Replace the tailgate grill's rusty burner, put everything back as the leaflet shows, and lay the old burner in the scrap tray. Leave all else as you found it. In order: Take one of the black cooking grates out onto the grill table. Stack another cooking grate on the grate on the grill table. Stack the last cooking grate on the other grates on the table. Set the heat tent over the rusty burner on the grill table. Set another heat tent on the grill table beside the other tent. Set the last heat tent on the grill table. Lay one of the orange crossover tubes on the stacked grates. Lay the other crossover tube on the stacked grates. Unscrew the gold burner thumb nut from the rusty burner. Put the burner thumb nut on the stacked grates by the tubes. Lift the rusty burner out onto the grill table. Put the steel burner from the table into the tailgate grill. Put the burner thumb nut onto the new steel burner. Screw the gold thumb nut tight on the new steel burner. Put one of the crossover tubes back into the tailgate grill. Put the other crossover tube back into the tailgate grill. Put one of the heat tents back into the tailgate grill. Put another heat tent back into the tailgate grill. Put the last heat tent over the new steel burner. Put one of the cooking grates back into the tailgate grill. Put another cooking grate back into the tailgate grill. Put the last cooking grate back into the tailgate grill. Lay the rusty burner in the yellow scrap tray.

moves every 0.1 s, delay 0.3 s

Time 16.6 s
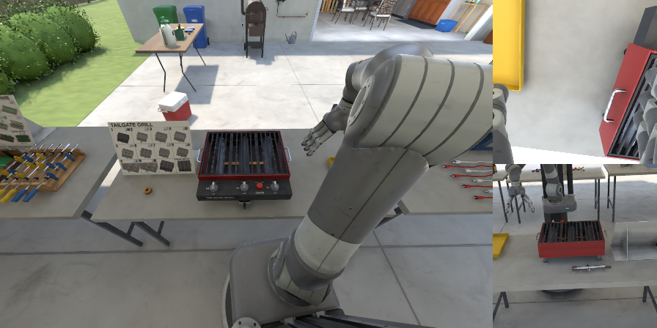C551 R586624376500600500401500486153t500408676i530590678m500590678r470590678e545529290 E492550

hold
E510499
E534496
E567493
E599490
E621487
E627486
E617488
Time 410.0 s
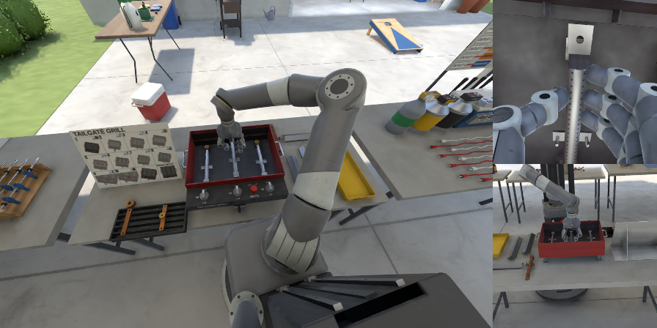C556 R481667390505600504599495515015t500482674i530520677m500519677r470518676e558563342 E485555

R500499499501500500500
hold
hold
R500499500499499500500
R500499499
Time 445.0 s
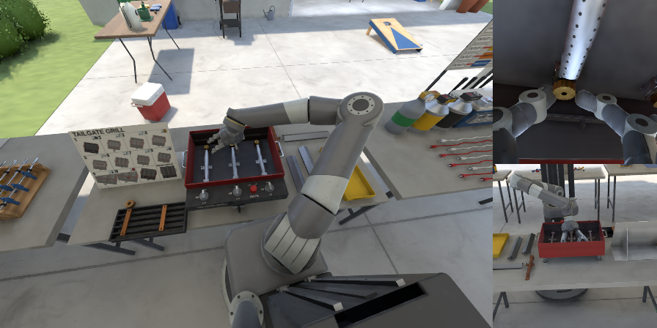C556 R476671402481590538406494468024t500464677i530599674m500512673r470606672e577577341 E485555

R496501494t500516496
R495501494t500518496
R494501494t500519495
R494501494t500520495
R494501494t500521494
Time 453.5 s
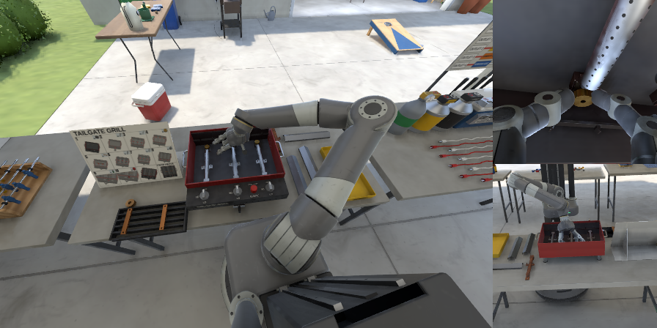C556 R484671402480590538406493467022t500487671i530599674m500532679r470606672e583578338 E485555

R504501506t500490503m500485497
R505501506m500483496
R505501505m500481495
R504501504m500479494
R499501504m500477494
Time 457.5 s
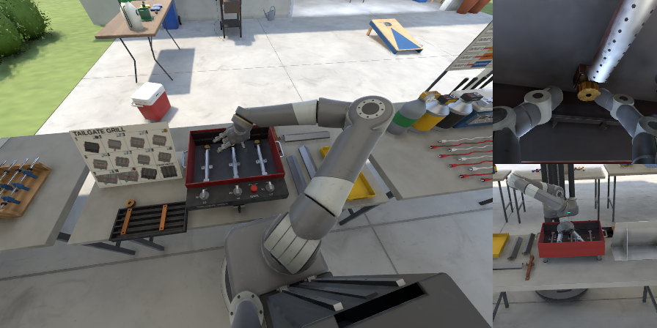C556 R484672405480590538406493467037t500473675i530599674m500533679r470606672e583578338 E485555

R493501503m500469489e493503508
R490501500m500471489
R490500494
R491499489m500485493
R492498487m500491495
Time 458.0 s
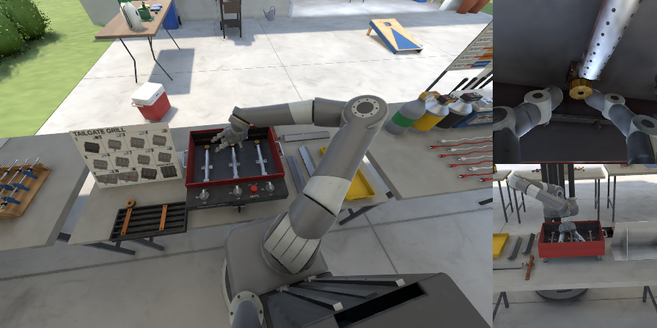C556 R479673405480590538406493468019t500473675i530599674m500516675r470606672e580579341 E485555

R496499487m500497498
R499501488t500507498m500501500
R499501490t500511497m500506502
R499501492t500513497m500508503
R497501493t500515497m500512505
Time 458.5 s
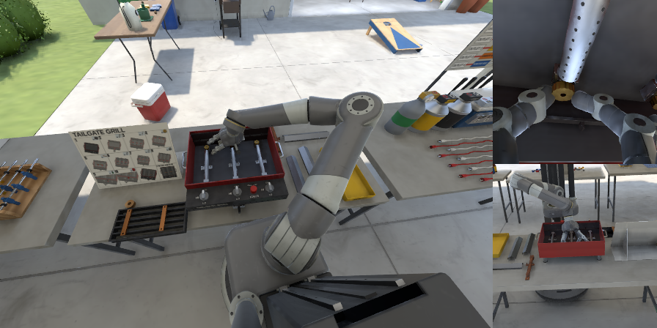C556 R476672401481590539406494468020t500464677i530599674m500507671r470606672e577577342 E485555

R496501493t500516496m500512504
R495501493t500518495m500509503
R494500493t500519495
R493500494t500521494m500503501
R494500495t500522494
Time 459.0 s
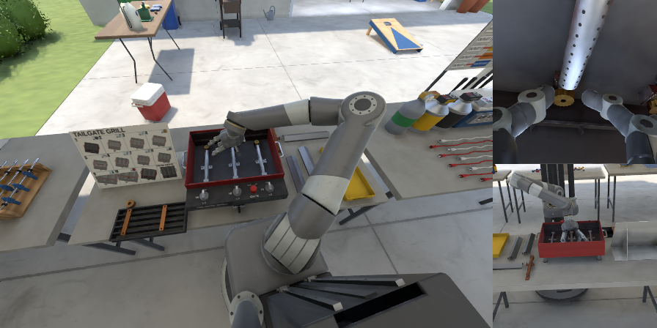C556 R477672399481590538405494468034t500465677i530599674m500521676r470606672e577576341 E485555

R501500497t500523494e507505498
R507500499t500523493
R510500505t500520493
R510500511t500514495
R510500513t500508497
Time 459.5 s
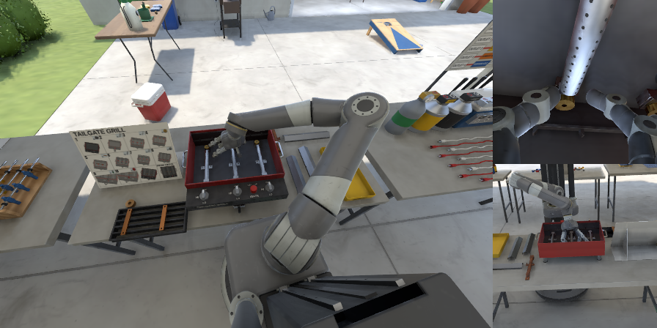C556 R479672397481591538405493469025t500476675i530599674m500524677r470606672e580577339 E485555

R510499512t500502499
R507500510t500498501
R503501508t500493503m500493499
R502501507t500488504m500489498
R503500506t500488503m500486497
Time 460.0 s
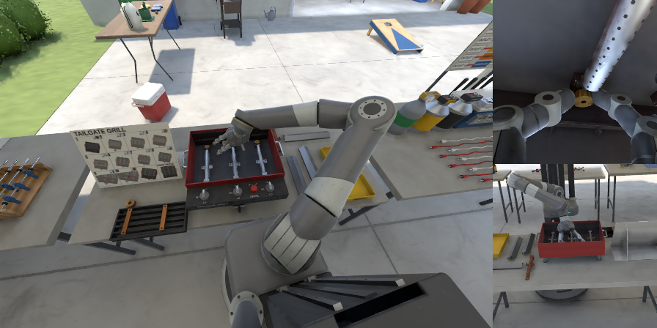C556 R484672402480590538406493467022t500487671i530599674m500533679r470606672e583578338 E485555

R504500505t500491503m500484497
R505500505m500482496
R505500505t500497501m500481495
R505501505m500478494
R499501504m500477494
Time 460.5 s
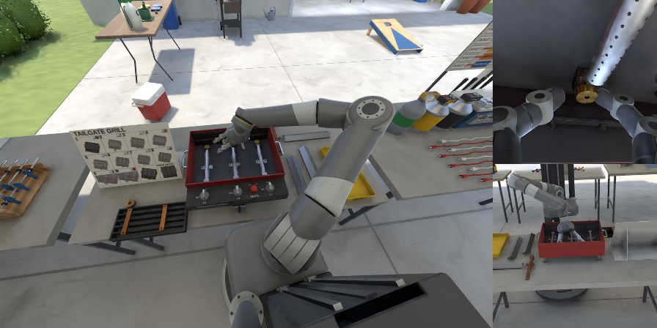C556 R484672404480590538406493467037t500475675i530599674m500534679r470606672e583578339 E485555

R492501503m500475493e493503507
R488501498m500477493
R487500493m500483494
R488499490m500490495
R491500489m500496498
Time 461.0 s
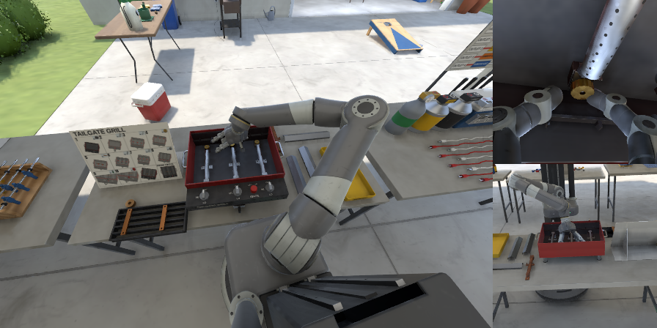C556 R480672405480590538406493468022t500473675i530599674m500518676r470606672e580579341 E485555

R495501489t500504499m500501500
R498501489t500507498m500505502
R498501490t500511497m500512504
R497502493t500513497m500512504
R496502494t500515496m500510503
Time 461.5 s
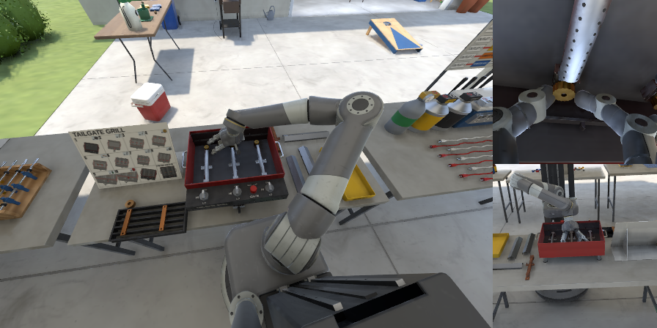C556 R476672401481590538406494468023t500465677i530599674m500511673r470606672e577577342 E485555

R496501493t500516496
R495501493t500518496
R494501494t500519495
R493500495t500521494
R494500495t500522494e502505502
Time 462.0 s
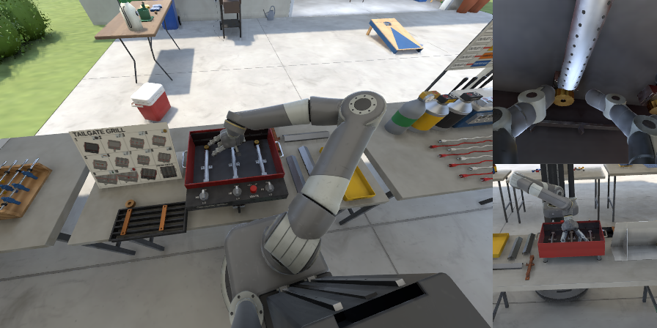C556 R477672399481590538405494468036t500465677i530599674m500524677r470606672e577576341 E485555

R500500496t500523493
R507500498t500523493
R509500504t500520493
R510500510t500514495
R511500512t500508497
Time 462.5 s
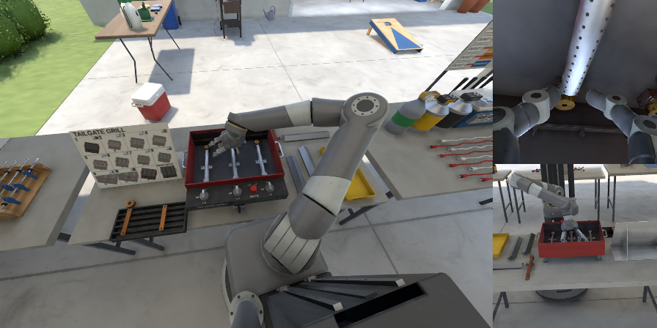C556 R479672397481591538405493469024t500476674i530599674m500524677r470606672e580577339 E485555

R510500512t500503499
R507500511t500498502
R504500509t500494503m500493499
R502501507t500488504m500489498
R503501506t500488503m500486497
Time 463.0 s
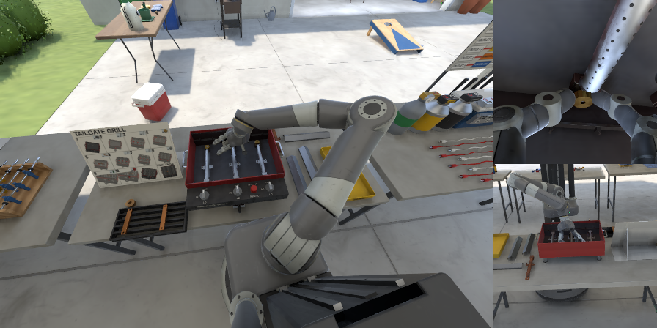C556 R484672402480590538406493467022t500488670i530599674m500533679r470606672e583578338 E485555

R504501506t500490503m500484497
R505500505m500483496
R505501505t500497501m500481495
R506501504m500478494
Rm500477494
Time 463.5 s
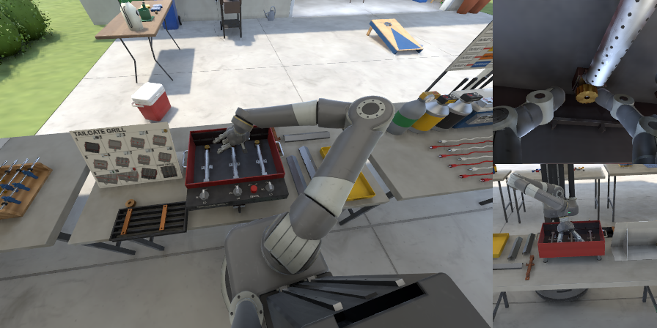C556 R484672404480590538406493467037t500475675i530599674m500534679r470606672e583578338 E485555

Rm500475493
Rm500473492
Rm500472492
R506501503m500471491
R500501504m500470490e498504503
R494501503m500469489
R490501498m500472489
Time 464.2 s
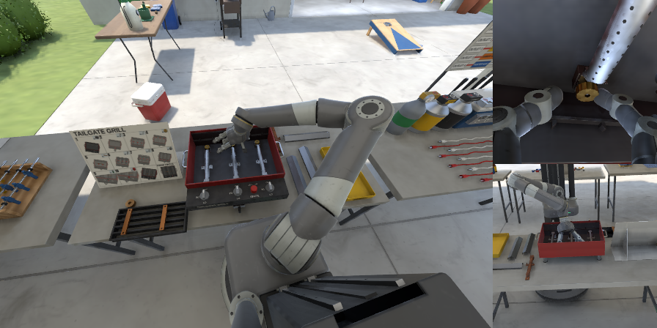C556 R483672405480590538406493467035t500473675i530599674m500532679r470606672e583578339 E485555

R490499493
R491499489m500485493
R493499488m500491495
R497500488m500496497
R499500488t500506498m500501499
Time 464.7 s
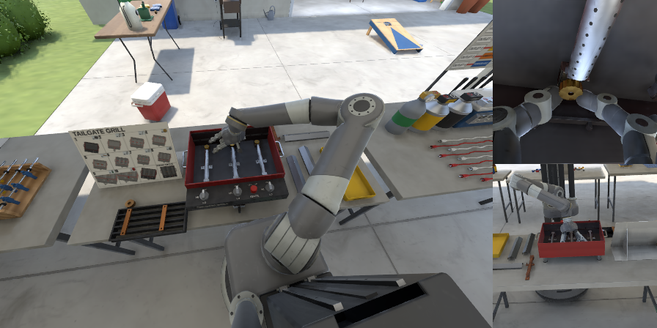C556 R477672403480590538406493468016t500470676i530599674m500509673r470606672e577578342 E485555

R500500490t500510497m500505501
R499501492t500512497m500507503
R497501494t500514496m500512505
R496500494t500515496m500512505
R495500493t500517495m500509503e501503502
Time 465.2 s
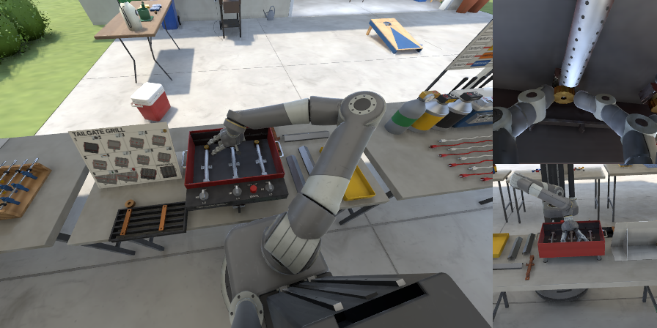C556 R477672400481590538405494468023t500465677i530599674m500511672r470606672e577576341 E485555

R494500493t500518495m500505502
R493500494t500520495
R494500495t500521494
R500500496t500522494m500501500
R507500499t500522493
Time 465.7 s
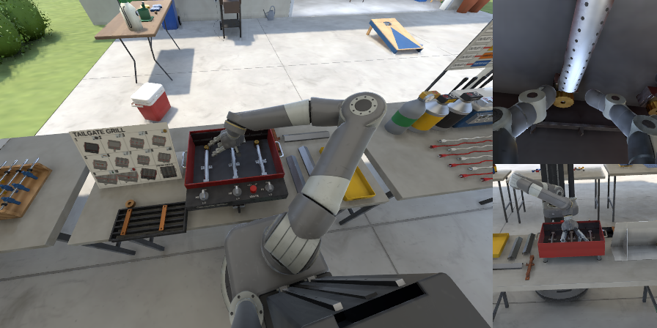C556 R477672398481591538405494469034t500466676i530599674m500523677r470606672e578577341 E485555

R510500505t500519494
R511500511
R511500513t500507497
R511500511t500502499
R508500510t500498501
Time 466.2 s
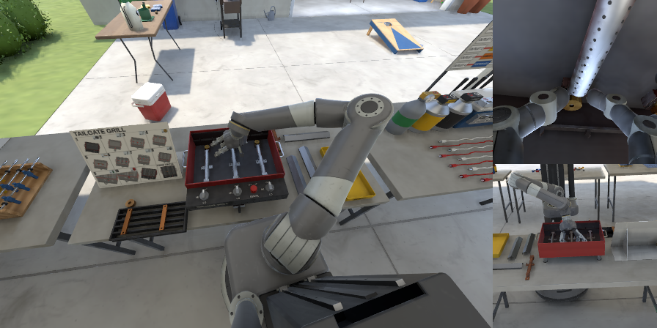C556 R482673399481591538405493468017t500484672i530599674m500524677r470606672e582577338 E485555

R503501508t500491503m500492498
R502501507t500488504m500488497e500505502
R503501506t500489504m500485497
R504501506t500492503m500484497
R504501506m500481496
